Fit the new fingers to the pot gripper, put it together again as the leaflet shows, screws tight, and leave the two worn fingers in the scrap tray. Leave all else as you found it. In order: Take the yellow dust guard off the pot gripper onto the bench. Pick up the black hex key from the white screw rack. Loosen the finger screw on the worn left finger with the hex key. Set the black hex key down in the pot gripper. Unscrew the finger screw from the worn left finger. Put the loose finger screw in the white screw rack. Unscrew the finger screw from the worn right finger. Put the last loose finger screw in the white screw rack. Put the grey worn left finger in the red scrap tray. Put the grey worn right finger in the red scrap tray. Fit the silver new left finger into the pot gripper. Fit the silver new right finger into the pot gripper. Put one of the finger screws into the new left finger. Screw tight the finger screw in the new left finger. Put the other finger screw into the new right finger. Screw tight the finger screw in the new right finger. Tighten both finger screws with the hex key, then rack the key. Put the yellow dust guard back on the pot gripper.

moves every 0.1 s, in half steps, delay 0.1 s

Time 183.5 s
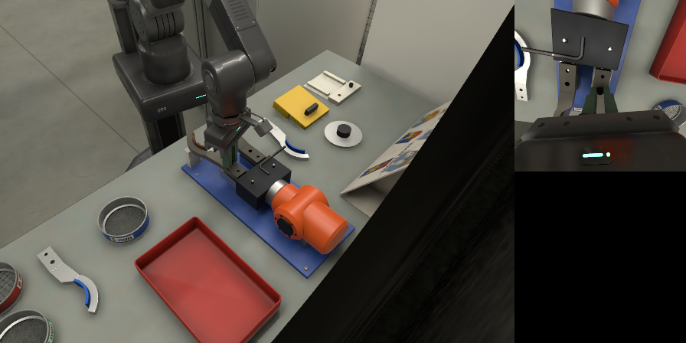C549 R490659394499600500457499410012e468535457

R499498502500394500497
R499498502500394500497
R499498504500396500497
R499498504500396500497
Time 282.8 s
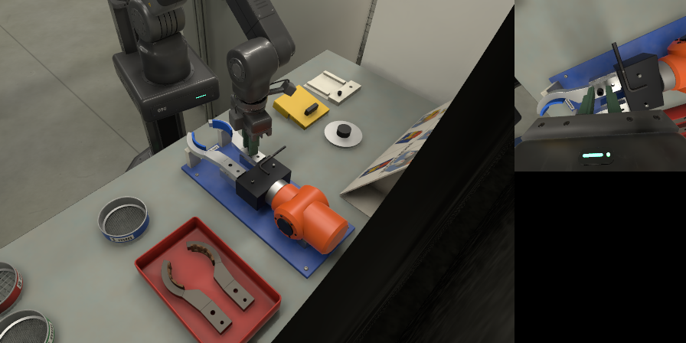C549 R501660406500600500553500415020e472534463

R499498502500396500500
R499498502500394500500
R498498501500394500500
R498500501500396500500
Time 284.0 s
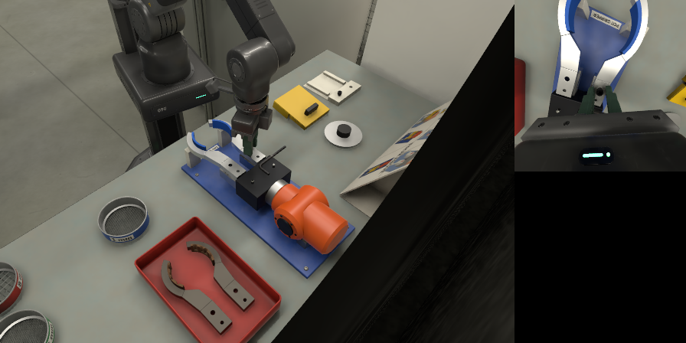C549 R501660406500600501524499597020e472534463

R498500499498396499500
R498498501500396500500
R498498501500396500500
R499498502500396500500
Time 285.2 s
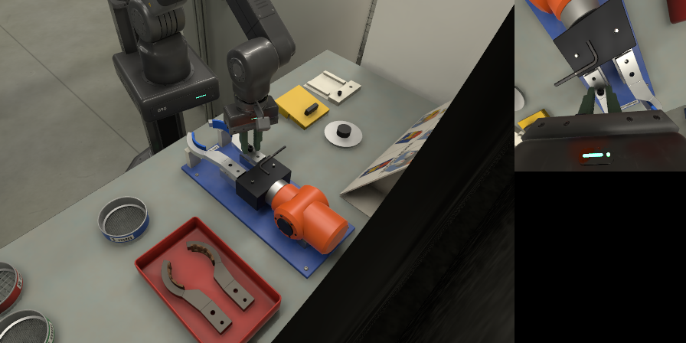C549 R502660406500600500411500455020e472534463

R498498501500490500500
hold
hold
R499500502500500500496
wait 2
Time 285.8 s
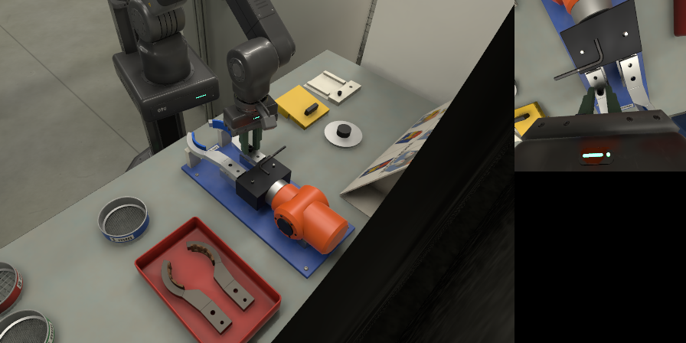C549 R502660406499600500413500451020e472534463

hold
R498498501500500500496
hold
R499498502500500500497
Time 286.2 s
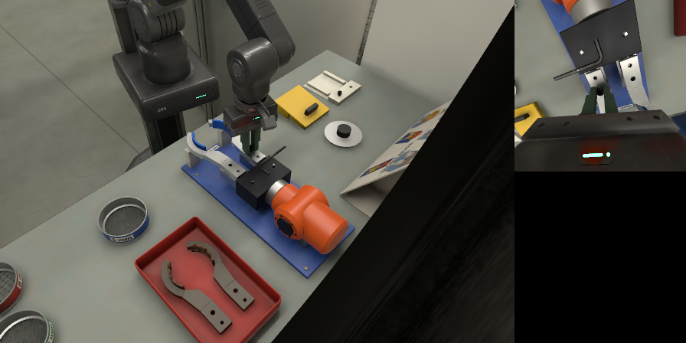C549 R501660406499600500413499451012e472534463

hold
R499498502500500500497
R499498502500500500497
R499498502498500499497
R499498502498500499497
R499498502500500500497
R499498502500512500497
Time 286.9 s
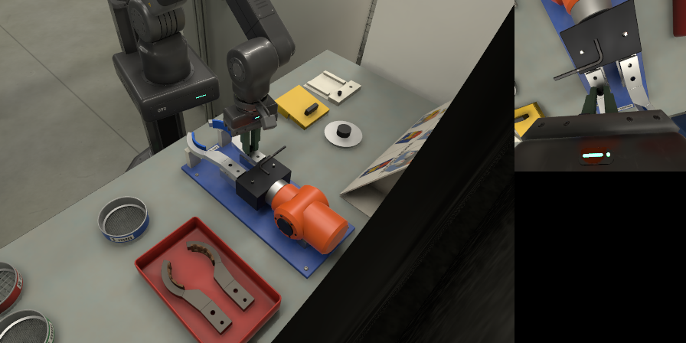C549 R501660406499600499413499451012e472534463

R499498502501532498497
R499498502501558498497
R499498502500584500505
R499498502500600500500
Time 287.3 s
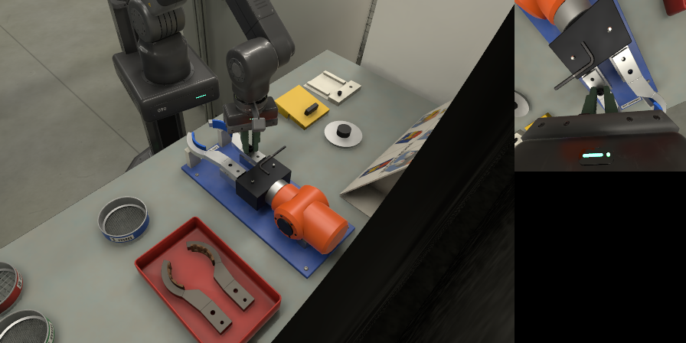C549 R501660406500600500402500481012e472534463

R499498502500604500500
R499498502500604500500
R499498502500604500500
R499498502500606500500
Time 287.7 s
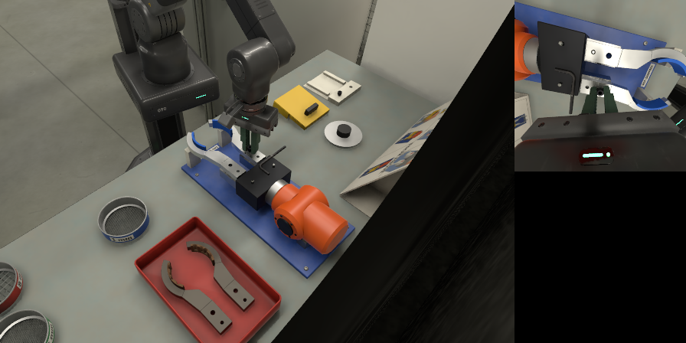C549 R501660406500600500416500555012e472534463

R499498502500606500500
R499498502500604500500
R499498502500604500500
R499498502498604499500
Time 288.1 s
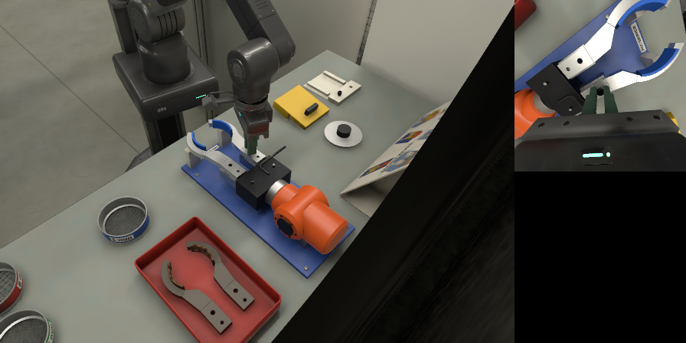C549 R501660406500600500479499598012e472534463

R499498502498604499500
R499498502501604498500
R499498502501604498500
R499498502500606500500
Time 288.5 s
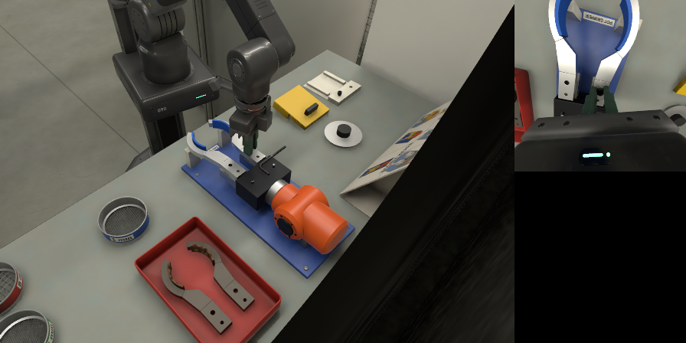C549 R501660406500600500554500584012e472534463

R499498502500606500500
R499498502500604500500
R499498502500604500500
R499498502498604499500
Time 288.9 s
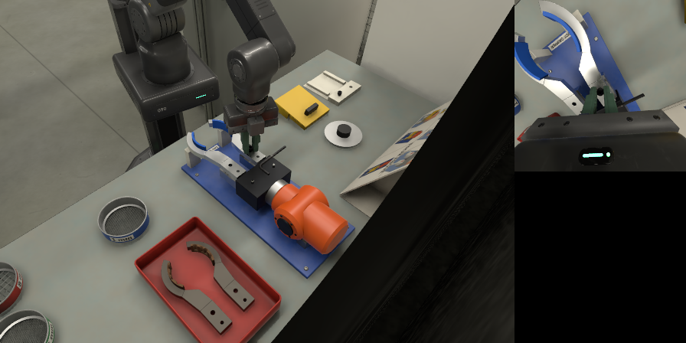C549 R501660406500600500598500522012e472534463

R499498502498604499500
R499498502501604498500
R499498502501604498500
R499498502498606499500
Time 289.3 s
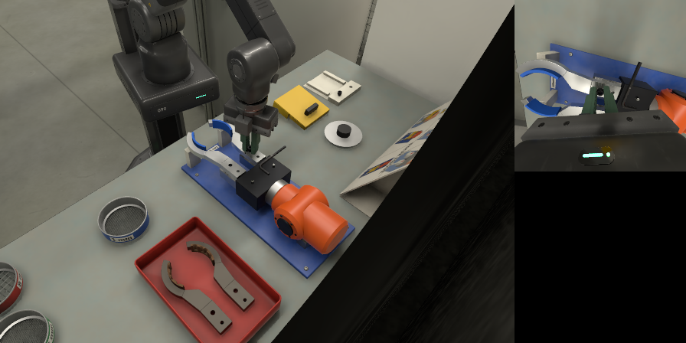C549 R501660406500600500585500447012e472534463

R499498502498606499500
R499498502501604498500
R499498502501604498500
R499498502500604500500
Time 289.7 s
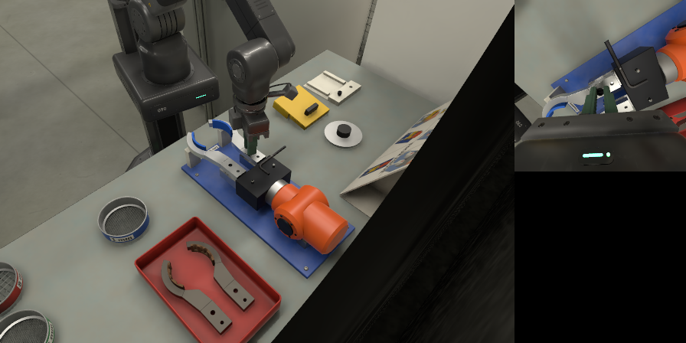C549 R501660406500600500523500403012e472534463

R499498502500604500500
R499498502498594499500
R499498502498572499500
R499498502500546500500
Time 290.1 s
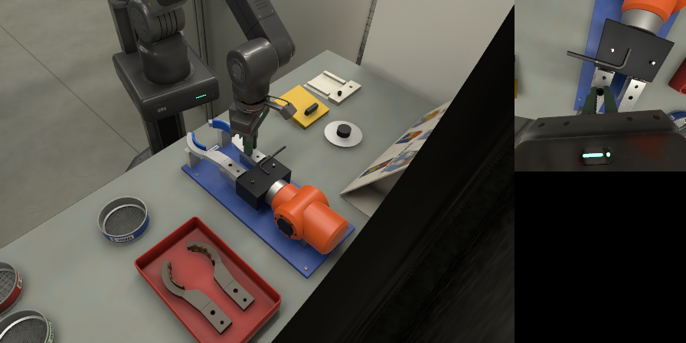C549 R501660406500600499449499414012e472534463

hold
R499498502500504500500
hold
hold
R499498502500500500515
R499498502500500500508
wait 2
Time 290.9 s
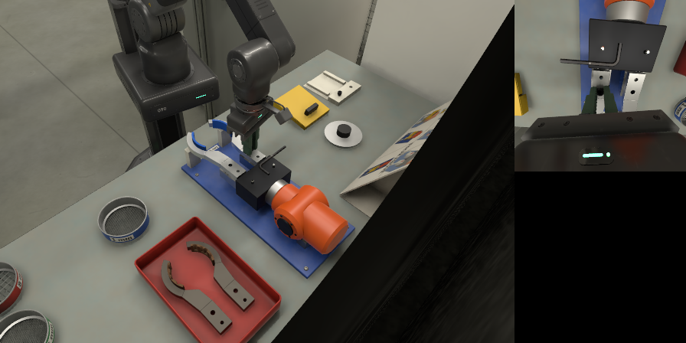C549 R501660406499600500442499419012e472534463

hold
hold
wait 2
R499498502500478500500
R499498502500454500500
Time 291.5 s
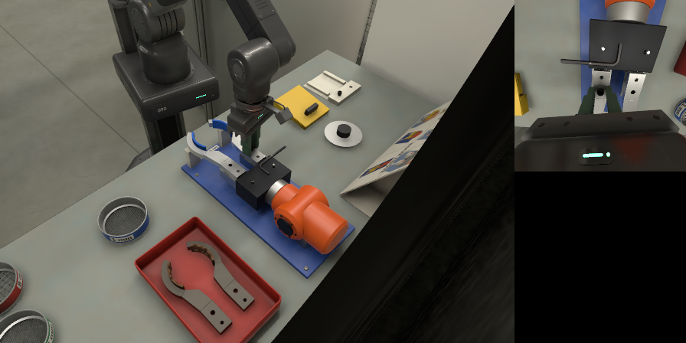C549 R502660406499600500442499419020e472534463

R498500501500428500500
R498500501500406500500
R498498501500398500500
R499498502500396500500
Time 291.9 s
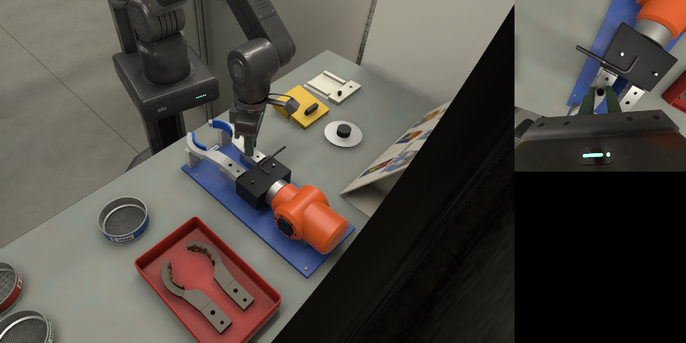C549 R502660406499600499488499401020e472534463

R499498502500396500500
R499498502500394500500
R498498501500394500500
R498498501500396500500
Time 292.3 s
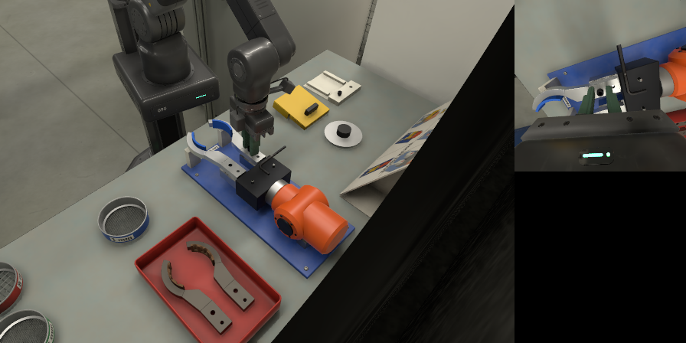C549 R502660406500600499562499421020e472534463

R498498501502396501500
R499498502502396501500
R500500500500396500500
R499500502500396500500
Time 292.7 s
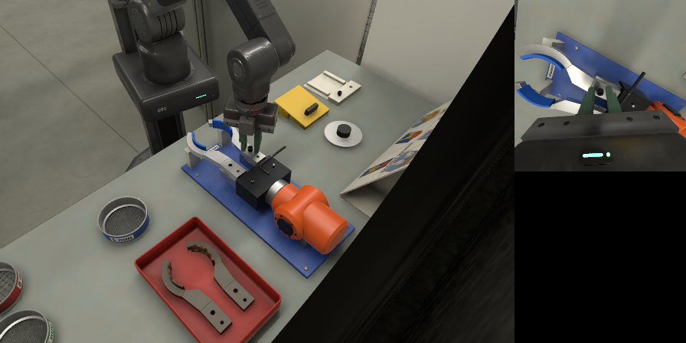C549 R501660406500600500599500487020e472534463

R498498501500396500500
R498498501500396500500
R498498501500396500500
R499498502500394500500
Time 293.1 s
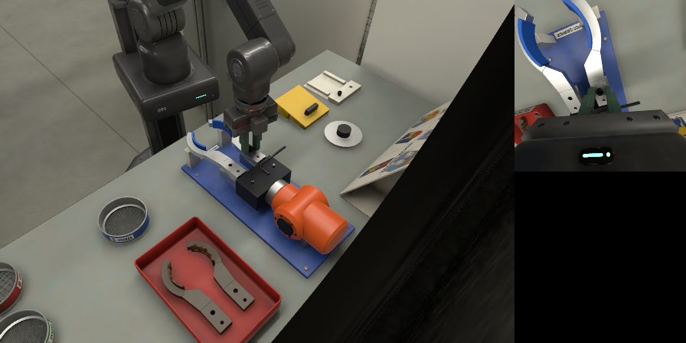C549 R501660406500600500580500560020e472534463

R499498502500394500500
R498498501500396500500
R498498501500396500500
R499498502500396500500
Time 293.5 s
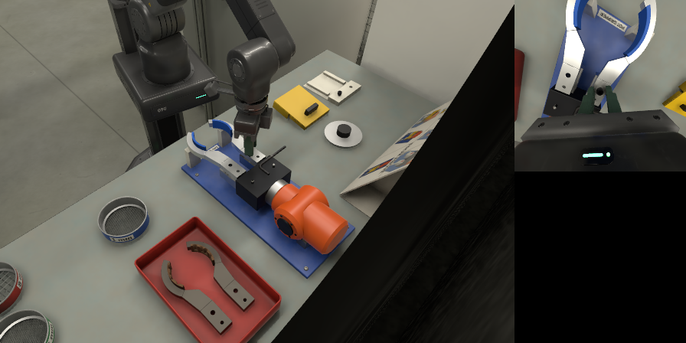C549 R501660406500600500514500599020e472534463

R499498502500396500500
R499498502500396500500
R498498501500396500500
R498498501498396499500
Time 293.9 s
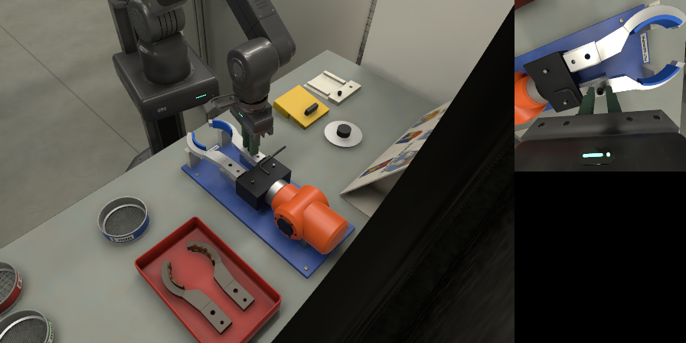C549 R501660406500600501441499580020e472534463

R498498501498394499500
R499498502500394500500
R499498502500396500500
R498500501500400500500
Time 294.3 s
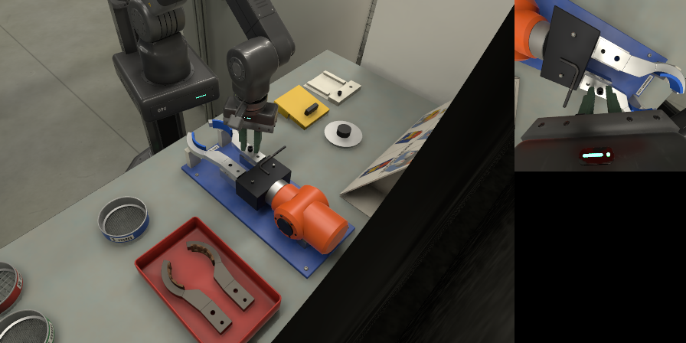C549 R501660406500600500401500515020e472534463

R498500501500418500500
R500498500500440500500
R500498500500468500500
hold
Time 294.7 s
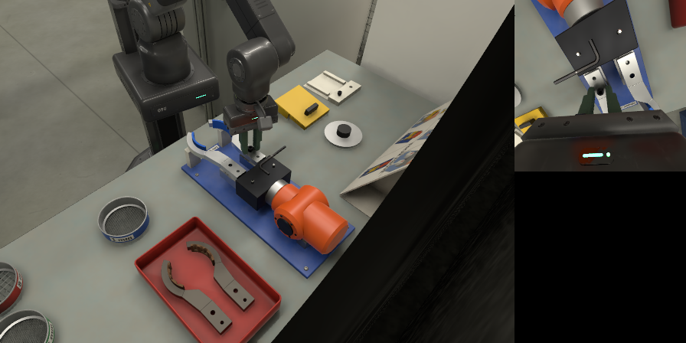C549 R502660406500600500412499453020e472534463

R498498501500498500500
hold
hold
R499500502500502500496
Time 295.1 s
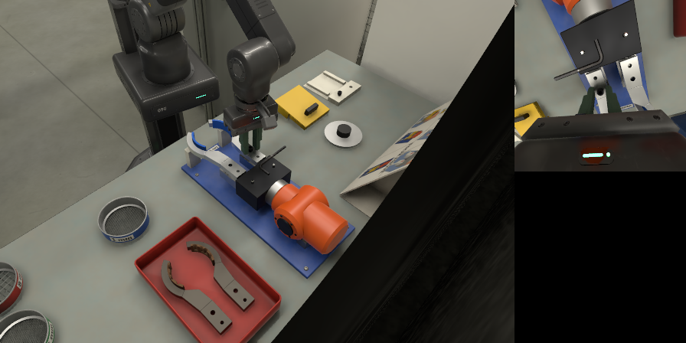C549 R502660406499600500413499451020e472534463

hold
hold
R498498501500500500496
hold
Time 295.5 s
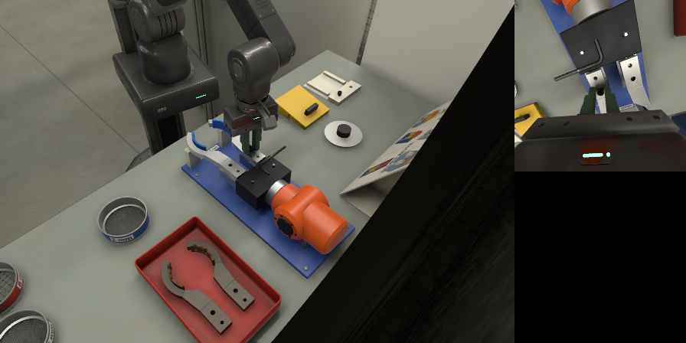C549 R502660406499600500413499451016e472534463

R499498502500500500497
hold
R499498502500500500497
R499498502500500500497
R499498502500500500497
R499498502500500500497
R499498502500500500497
R499498502501500498497
R499498502501500498497
R499498502498500499505
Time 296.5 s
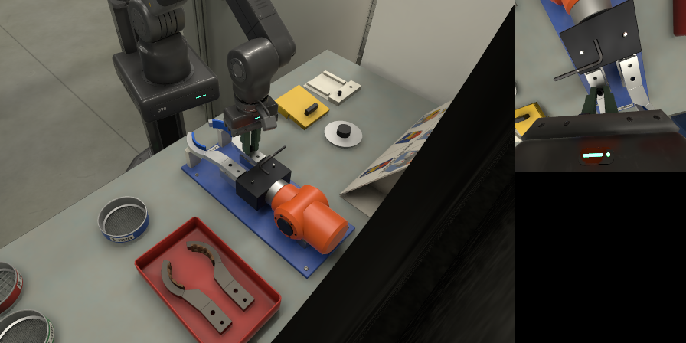C549 R502660406499600500413500452012e472534463

hold
hold
R499498502500520500500
R499498502500546500500
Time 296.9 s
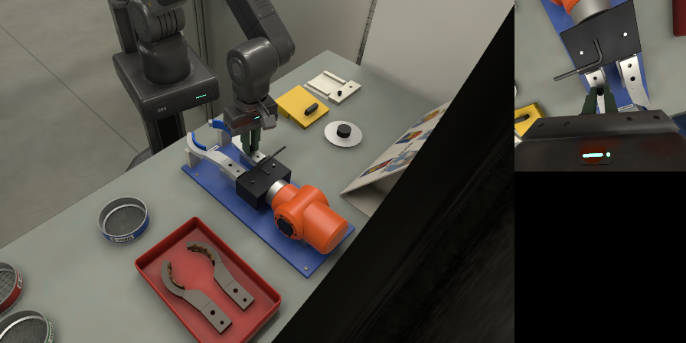C549 R502660406500600499413499452012e472534463

R499498502500574500500
R499498502500594500500
R499498502501602498500
R499498502501604498500
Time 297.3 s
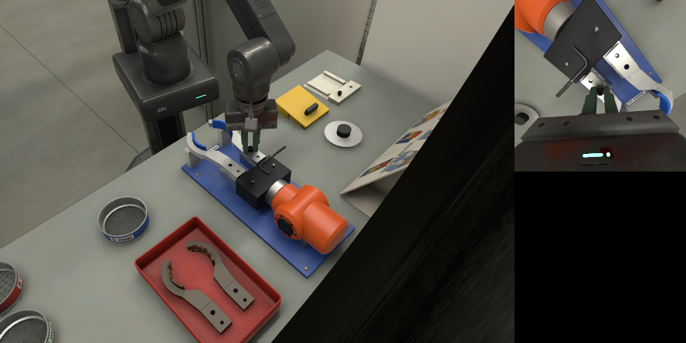C549 R501660405499600500400499500012e472534463

R499498502500604500500
R499498502500604500500
R499498502500604500500
R499498502500604500500
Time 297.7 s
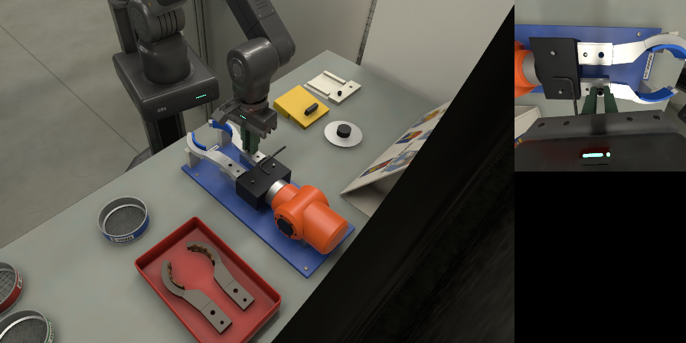C549 R501660405499600500428500570012e472534463

R499498502500604500500
R499498502499604498500
R499498502499606498500
R499498502500606500500
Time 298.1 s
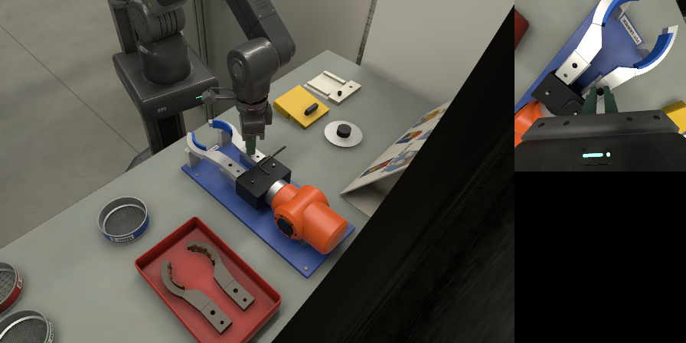C549 R501660406500600500498500600012e472534463

R499498502500604500500
R499498502500604500500
R499498502501604498500
R499498502501604498500
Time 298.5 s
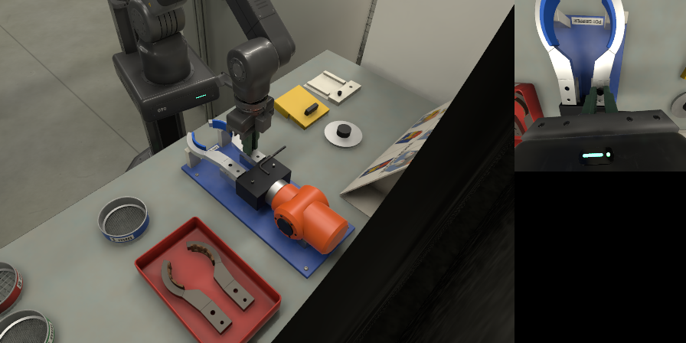C549 R501660406500600500569500572012e472534463

R499498502500604500500
R499498502500606500500
R499498502498606499500
R499498502498604499500
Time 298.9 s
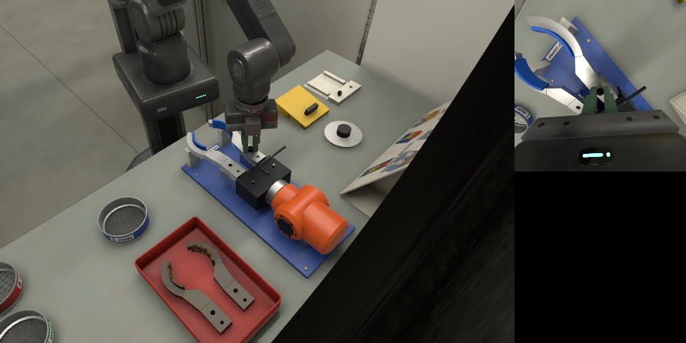C549 R501660406500600500600500503012e472534463

R499498502501604498500
R499498502501604498500
R499498502500604500500
R499498502498604499500
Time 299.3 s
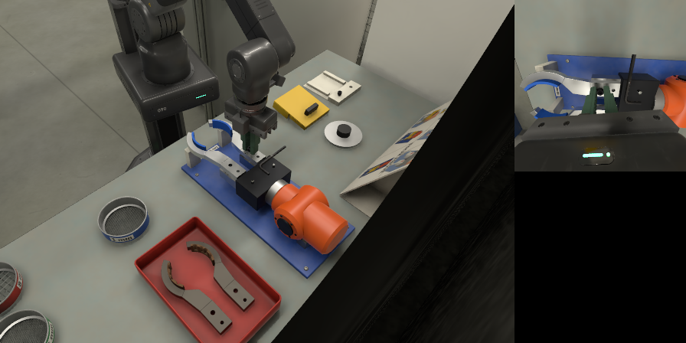C549 R501660406500600500573500432012e472534463

R499498502498604499500
R499498502500604500500
R499498502501606498500
R499500502499602498500
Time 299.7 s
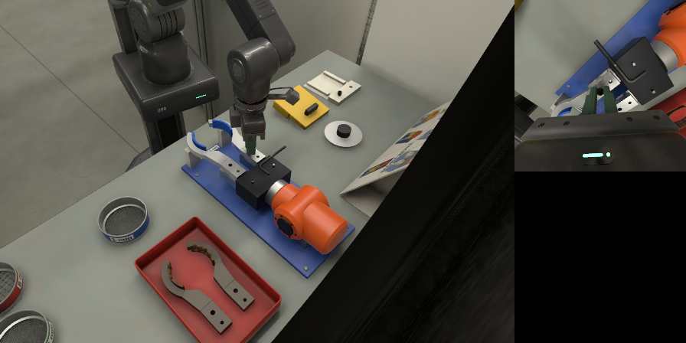C549 R501660406499600500504500400012e472534463

R499500502498582499500
R499498502500560500500
R499498502500532500500
R499498502500510500500
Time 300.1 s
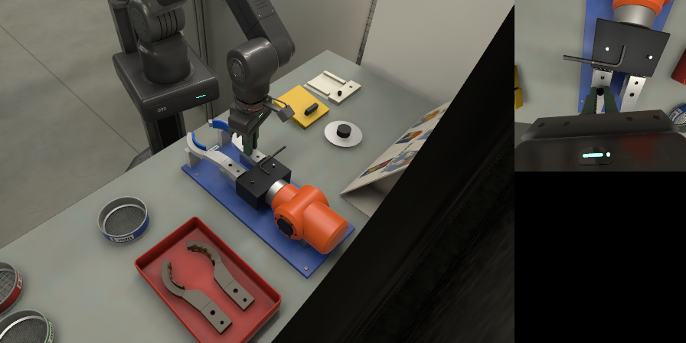C549 R501660406500600499446499416012e472534463

R499498502500502500500
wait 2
R499498502500500500514
R499498502500500500508
hold
